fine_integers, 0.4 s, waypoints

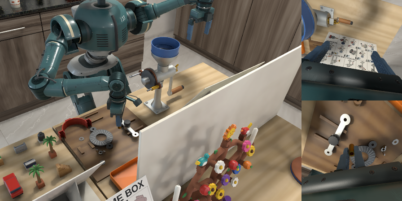R 480 -206 877, 2 3 -100, 71 -71 -1, 14. L 441 265 1150, 0 0 -100, 0 100 0, 110. Base. Camera 1192 -697 1682, -58 54 -62, 64 77 7
48000,-20601,87684,-28831,-11981,-418,1411,44062,26512,114967,-31,31411,-6,11000,0,0,0

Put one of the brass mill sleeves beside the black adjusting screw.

48153,-20729,82484,-29102,-11945,71,972,44031,26487,114958,-29,31415,-11,11000,-43,13,0
